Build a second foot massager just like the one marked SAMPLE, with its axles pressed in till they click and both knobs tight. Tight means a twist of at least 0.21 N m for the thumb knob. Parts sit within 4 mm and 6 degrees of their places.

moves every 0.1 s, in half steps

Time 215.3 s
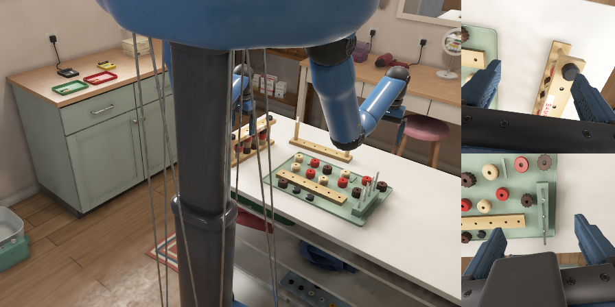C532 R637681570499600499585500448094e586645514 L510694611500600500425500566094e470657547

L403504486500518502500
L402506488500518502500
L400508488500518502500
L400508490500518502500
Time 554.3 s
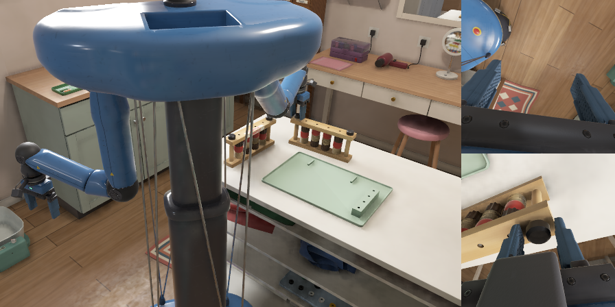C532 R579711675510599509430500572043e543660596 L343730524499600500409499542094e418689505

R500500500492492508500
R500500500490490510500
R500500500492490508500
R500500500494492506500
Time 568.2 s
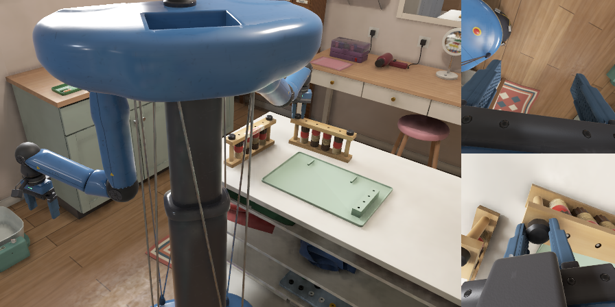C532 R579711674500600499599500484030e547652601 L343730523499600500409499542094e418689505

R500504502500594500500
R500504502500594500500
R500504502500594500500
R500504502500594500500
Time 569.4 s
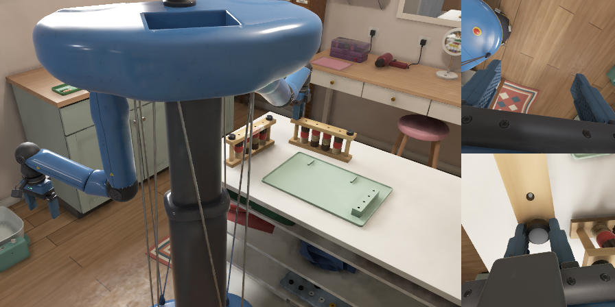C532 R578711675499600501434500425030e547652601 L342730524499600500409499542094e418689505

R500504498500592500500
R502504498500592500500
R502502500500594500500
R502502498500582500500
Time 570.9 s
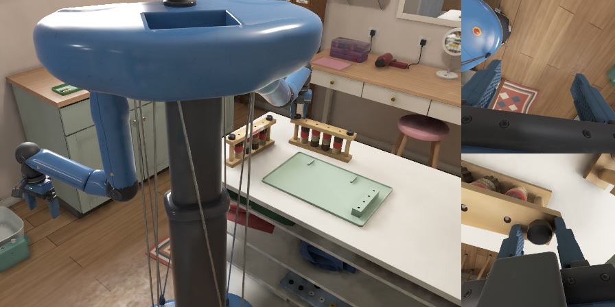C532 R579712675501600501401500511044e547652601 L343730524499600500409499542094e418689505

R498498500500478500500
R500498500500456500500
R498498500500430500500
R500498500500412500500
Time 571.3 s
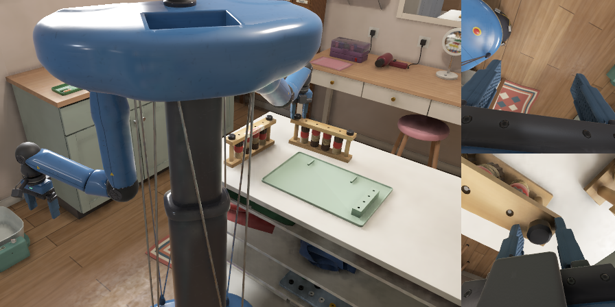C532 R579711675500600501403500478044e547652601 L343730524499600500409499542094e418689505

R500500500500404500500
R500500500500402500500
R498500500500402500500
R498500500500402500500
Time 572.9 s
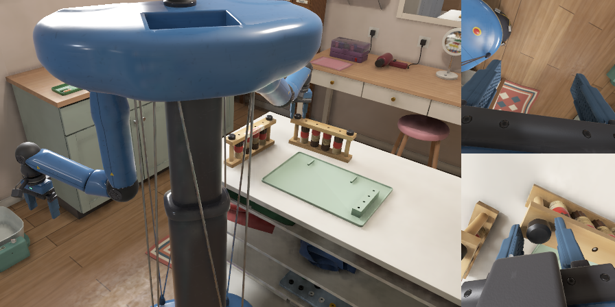C532 R579711674500600499599501510044e547652601 L343730524499600500409499542094e418689505

R500500500500402498500
R500500500500402500500
R500500500500402500500
R500500498500402500500
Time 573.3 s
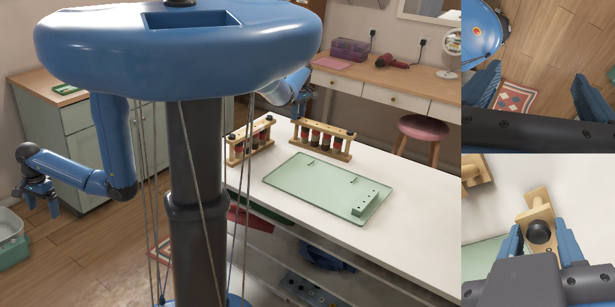C532 R579711674501600499565500576044e547652601 L343730524499600500409499542094e418689505

R500500498500402500500
R500498498500400500500
R500498500500402500500
R500500500500402500500
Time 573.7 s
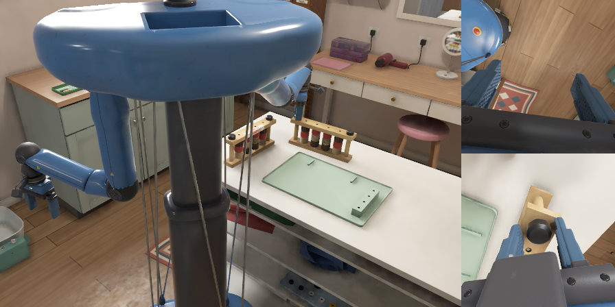C532 R579711674501600500495500600044e547652601 L343730524499600500409499542094e418689505

R500500500500402500500
R500500500500404500500
R500498500500422500500
R500498500500444500500
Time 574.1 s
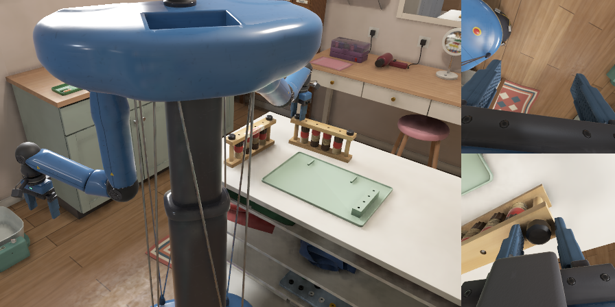C532 R579711675501600500433500574044e547652601 L343730524499600500409499542094e418689505

R500498500500470500500
hold
hold
R500500500500500500460
R500500500500500500460
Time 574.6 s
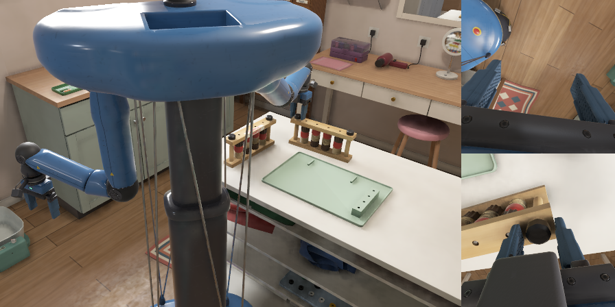C532 R579711675501600500423500564044e547652601 L343730524499600500409499542094e418689505

R500500500500502500460
hold
R500498498500500500466
hold
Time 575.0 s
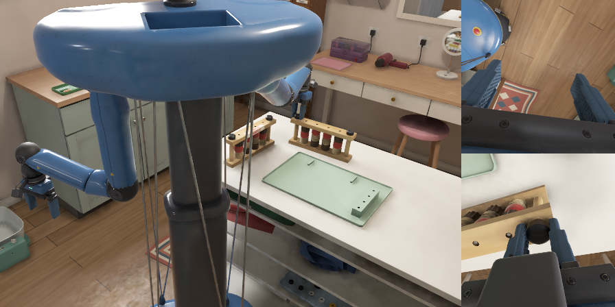C532 R579711675501600500424500565030e547652601 L343730524499600500409499542094e418689505

hold
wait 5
R500500500
R500502500
R500506498502504500500
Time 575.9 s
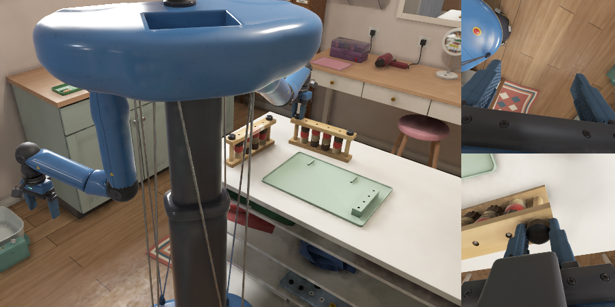C532 R579711675501600500424500565030e547652601 L342730524499600500409499542094e418689505

R500506498500520500500
R500506498500540500500
R500506500500564500500
R500506500500584500500
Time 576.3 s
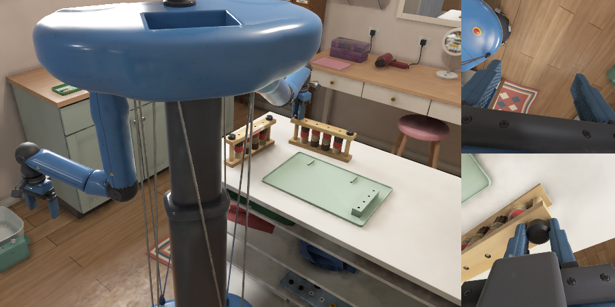C532 R579711675501600500453500588030e547652601 L342730523499600500409499542094e418689505

R500506500500592500500
R500506500500594500500
R500506500500594500500
R500506500500594500500
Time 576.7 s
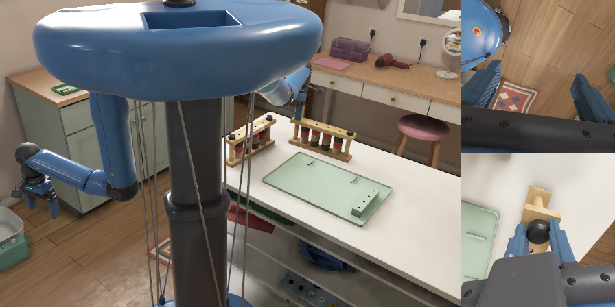C532 R579711674501600500522500598030e547652601 L342730523499600500409499542094e418689505

R500506500500594500500
R500504500500594500500
R498504500500594500500
R498504500500594500500
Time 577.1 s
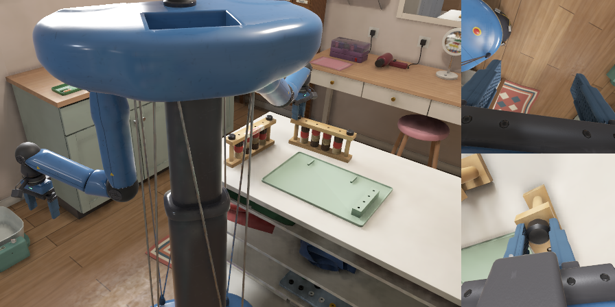C532 R579711674501600499580500560030e547652601 L343730524499600500409499542094e418689505

R498504500500594502500
R500504500500594502500
R500504500500592500500
R500504500500592500500
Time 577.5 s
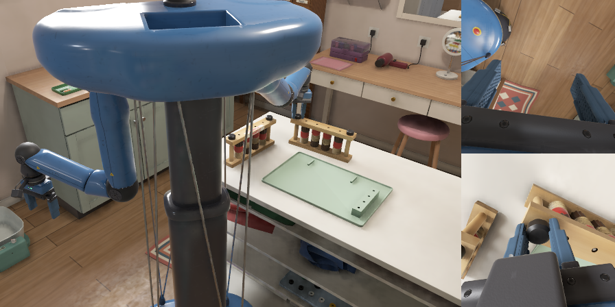C532 R579711674500600499600500493030e547652601 L342730523499600500409499542094e418689505

R500504502500594500500
R500504502500594500500
R500504500502594500500
R500504500500594500500
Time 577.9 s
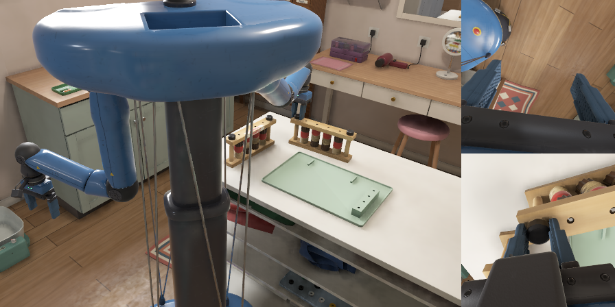C532 R578711674499600499571500430030e547652601 L343730523499600500409499542094e418689505

R500504500500594500500
R500504500500594500500
R500504500500594500500
R500504500500594500500
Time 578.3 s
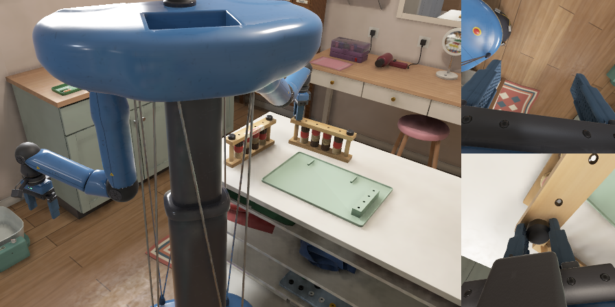C532 R578711674499600500508500400030e547652601 L343730523499600500409499542094e418689505

R500504500500594500500
R500504500500594500500
R500504500500594500500
R500504500500594500500
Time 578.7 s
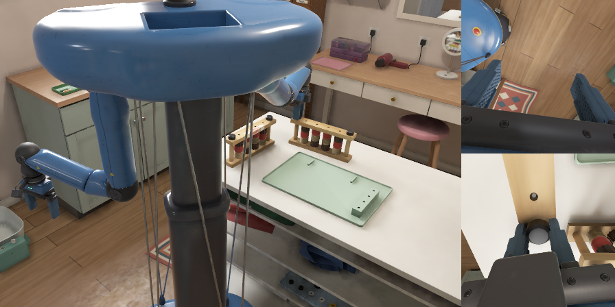C532 R578712675499600500441500419030e547652601 L343730524499600500409499542094e418689505

R500504500500594500500
R500504498500594500500
R500504500500594500500
R500504500500590500500
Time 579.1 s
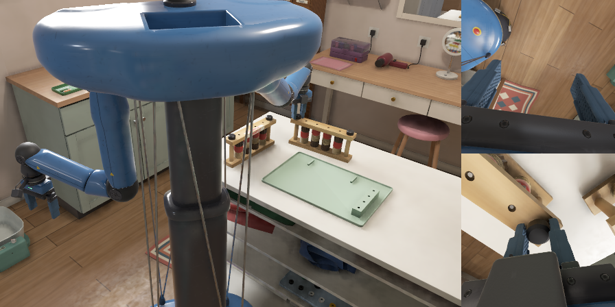C532 R579712675500600501403500477030e547652601 L343730524499600500409499542094e418689505

R500502500500574500500
R500502500500554500500
R500502500500528500500
hold
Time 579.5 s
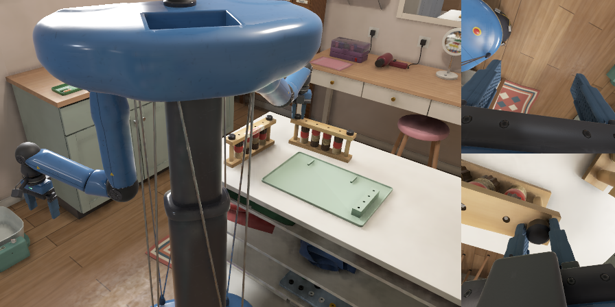C532 R579712675500600501400500510030e547652601 L343730524499600500409499542094e418689505

R500502500500502500500
hold
hold
R502500502500500500514
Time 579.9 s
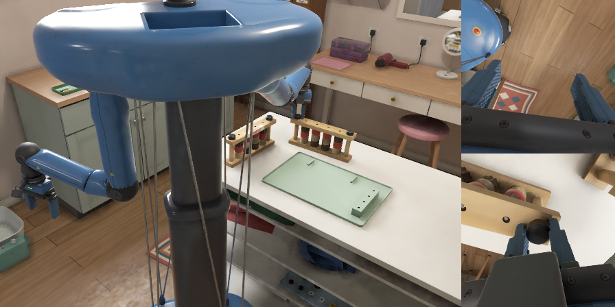C532 R579712675500600501401500510030e547652601 L343730524499600500409499542094e418689505

hold
hold
hold
R502498500
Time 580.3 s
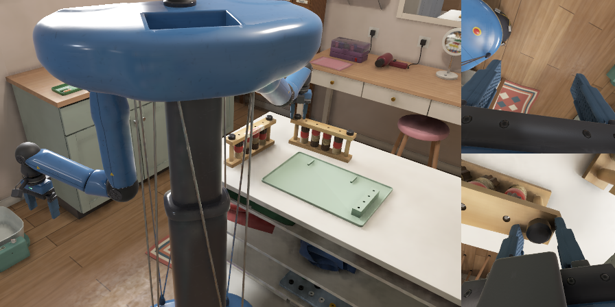C532 R579712675500600501401500510044e547651602 L343730524499600500409499542094e418689505

R500498500500496500500
R500500500500478500500
R498498500500458500500
R498498498500432500500
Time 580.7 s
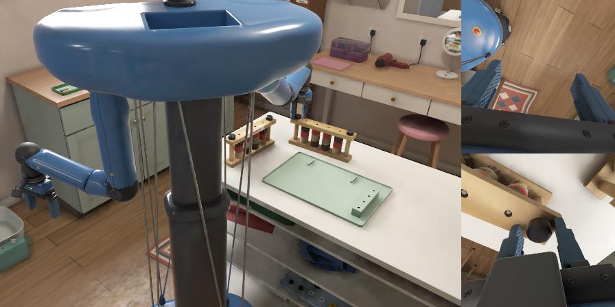C532 R579711676500600501401500486044e547651602 L343730524499600500409499542094e418689505

R498500498500410500500
R500500498500404500500
R500498500500402500500
R500500500500402500500
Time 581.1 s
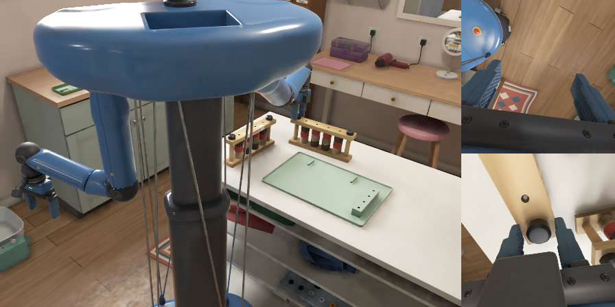C532 R578711675499600500436500423044e547652601 L343730524499600500409499542094e418689505

R500500500500402500500
R500500500500402500500
R500498500500402500500
R500498500500400500500
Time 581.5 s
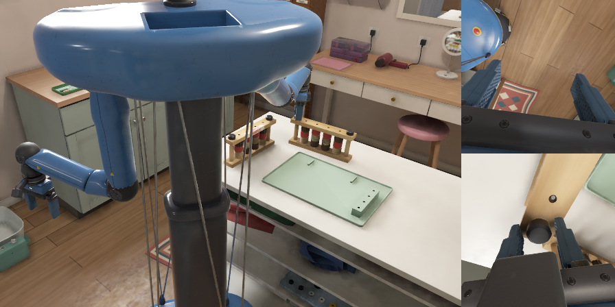C532 R578711675499600500506500400044e547652601 L343730524499600500409499542094e418689505

R500498498500400500500
R500500498500402500500
R500500500500402500500
R500500500500402500500
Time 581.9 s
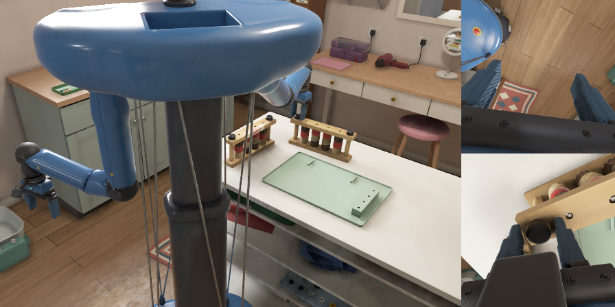C532 R578711674500600500573500432044e547652601 L343730524499600500409499542094e418689505

R500500500500402500500
R500500500498402500500
R500500498498402500500
R500500498500400500500
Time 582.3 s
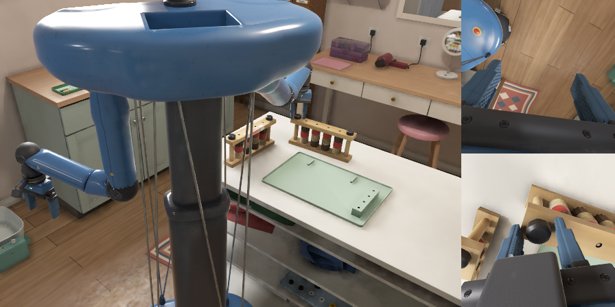C532 R579711674500600499600500501044e547652601 L343730524499600500409499542094e418689505

R500500500500400500500
R500498500500402500500
R500498500500402500500
R500500500500402500500
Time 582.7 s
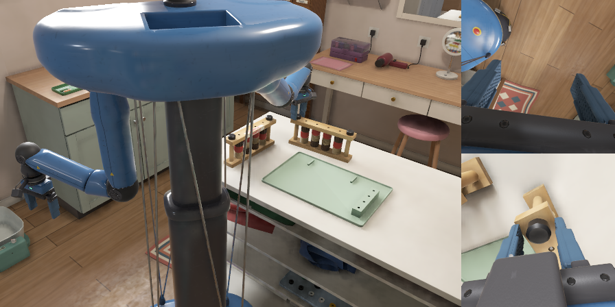C532 R579711674501600499572500569044e547652601 L343730524499600500409499542094e418689505

R500500500500402500500
R500500500500402500500
R500500500500402500500
R500498500500400500500
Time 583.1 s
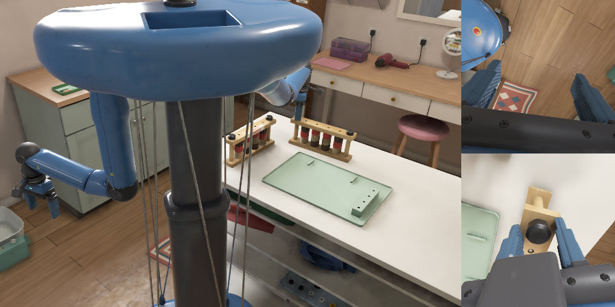C532 R580712674501600500505500600044e547652601 L343730524499600500409499542094e418689505

R500498500500400500500
R500500500500402500500
R500500500500406500500
R500500500500422500500
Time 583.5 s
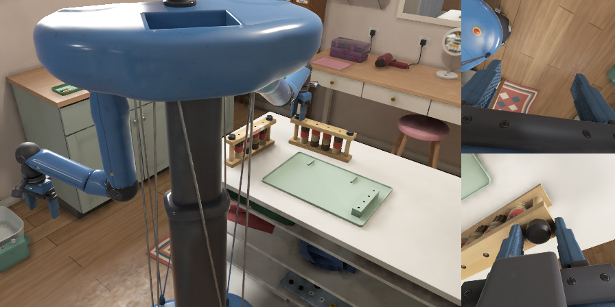C532 R579712675501600500437500578044e547652601 L343730524499600500409499542094e418689505

R500500500500444500500
R500500500500470500500
hold
hold
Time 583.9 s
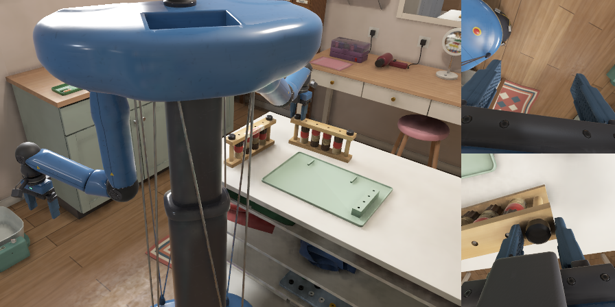C532 R579712675501600500423500564044e547652601 L343730524499600500409499542094e418689505

R500500500500502500460
R500500500500500500460
R500498500500500500460
hold
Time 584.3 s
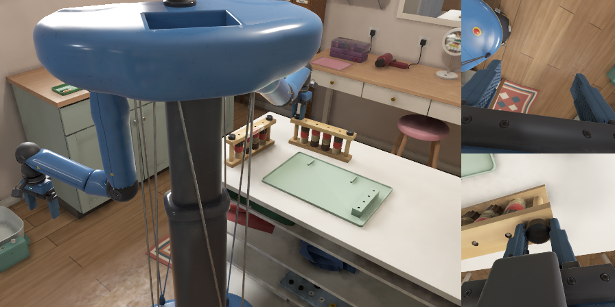C532 R579712675501600500424500565031e547652602 L343730524499600500409499542094e418689505

R500500500500500500468
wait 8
R500502500
R500504500500504500500
R498504500500520500500
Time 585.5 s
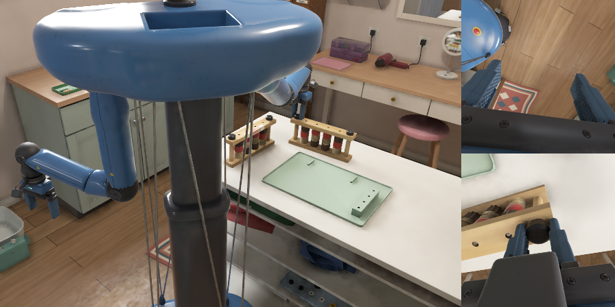C532 R579712675501600500426500567031e547651602 L343730524499600500409499542094e418689505

R498504500500540500500
R498502500500564500500
R500502498500584500500
R498502498500592500500
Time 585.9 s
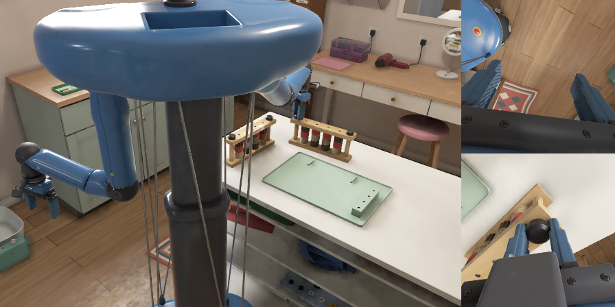C532 R580712675501600500469500595031e547652602 L343730524499600500409499542094e418689505

R498504498500594500500
R498504500500594500500
R498504500500594500500
R498504500500594500500
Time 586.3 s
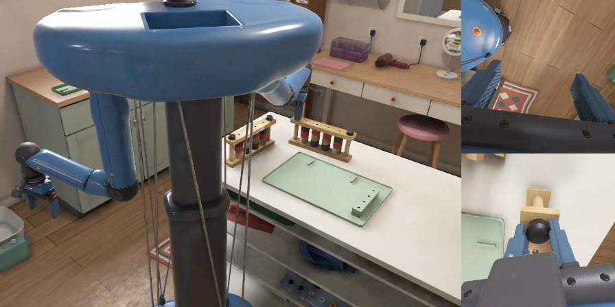C532 R580712674501600499539500592031e547652602 L343730524499600500409499542094e418689505

R498504500500592500500
R500504502500592500500
R500502502500594500500
R500502502500594500500
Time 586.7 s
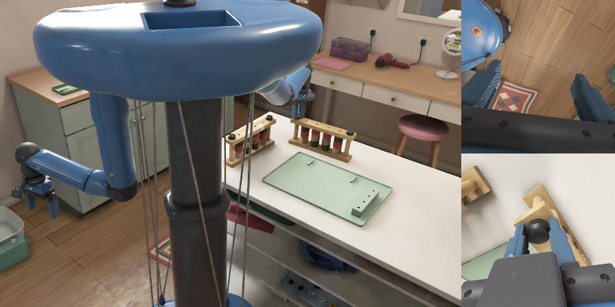C532 R579712674500600499590500544031e547652601 L343730523499600500409499542094e418689505

R498502502500594500500
R498502502500592500500
R500504502500592500500
R500504502500594500500
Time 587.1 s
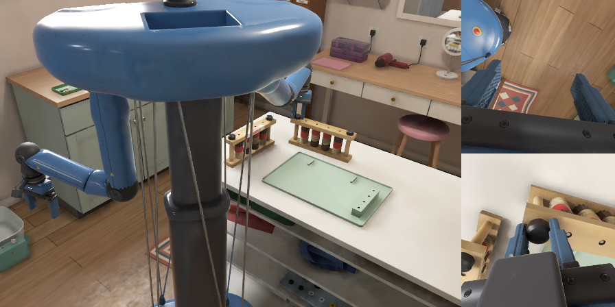C532 R578712674499600499597500475031e547652601 L343730523499600500409499542094e418689505

R500504502500594500500
R500504502500592500500
R500504502500592500500
R500504502500594500500
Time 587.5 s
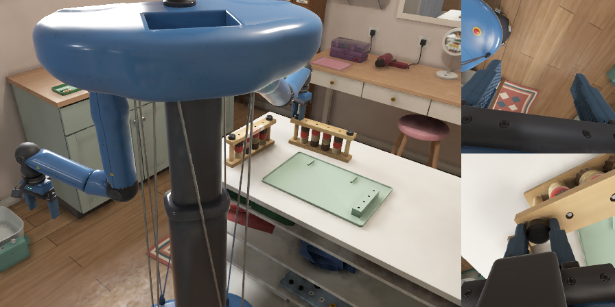C532 R578712674499600500558500418031e547652601 L343730523499600500409499542094e418689505

R502504502500594500500
R502504502500592500500
R500504502500594500500
R500504500500594500500
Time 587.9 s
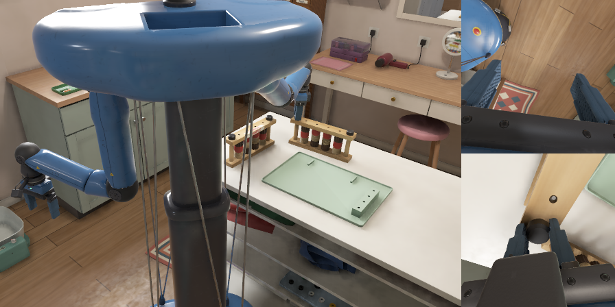C532 R578712675499600500490500401031e547652601 L342730523499600500409499542094e418689505

R500502500500592500500
R502502500500592500500
R502502500500594500500
R502502500500594500500
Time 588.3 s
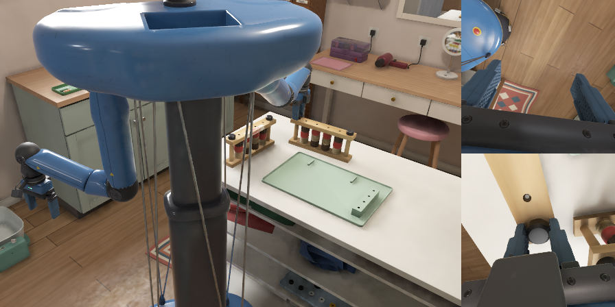C532 R578712675499600501427500431031e547652601 L342730524499600500409499542094e418689505

R500502500500592500500
R500502500500592500500
R500502500500590500500
R500502500500574500500
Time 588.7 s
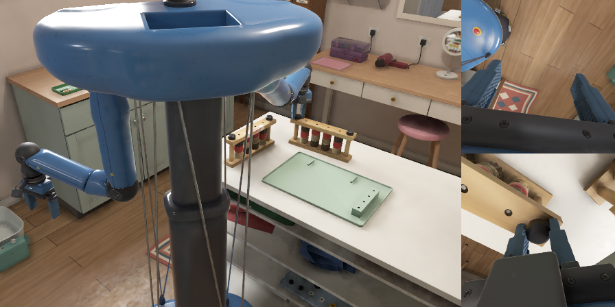C532 R579712675500600501400500492031e547652601 L343730524499600500409499542094e418689505

R500502498500552500500
R500500498500528500500
hold
hold
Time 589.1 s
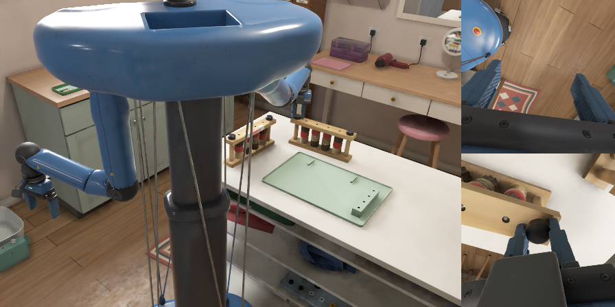C532 R579712675500600501401500510031e547652601 L343730524499600500409499542094e418689505

R500498498500500500514
R500496498500500500513
hold
hold
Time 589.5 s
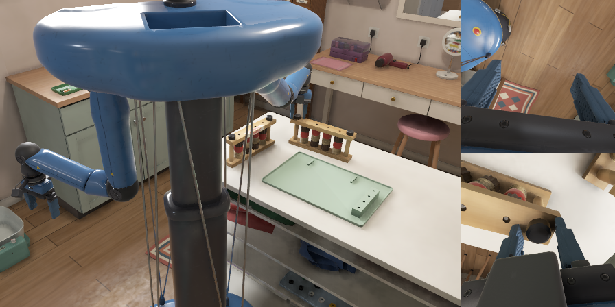C532 R579712675500600501401500510045e547652601 L343730524499600500409499542094e418689505

hold
R500500500500496500500
R500500500500476500500
R500500500500454500500
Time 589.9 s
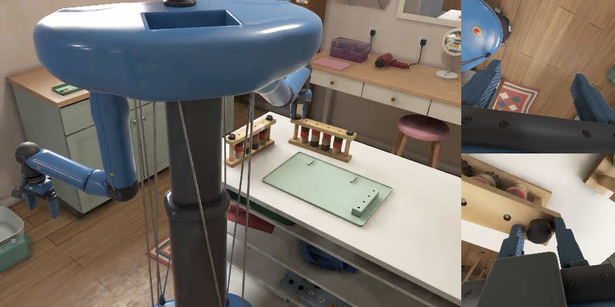C532 R579712675500600501400500498044e547652601 L343730524499600500409499542094e418689505

R500500500500428500500
R500500500500406500500
R500498500500398500500
R500498500500396500500
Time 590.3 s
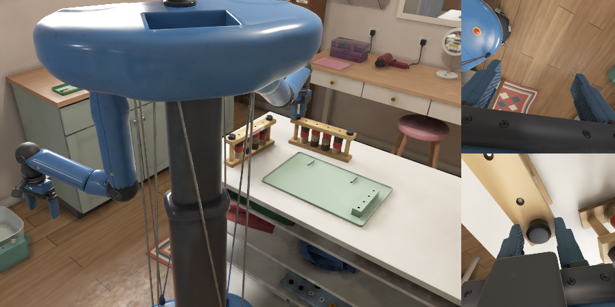C532 R578712675500600501426500433044e547652601 L343730524499600500409499542094e418689505

R500498500500396500500
R500500500500396500500
R500500500500396500500
R500498500500396500500
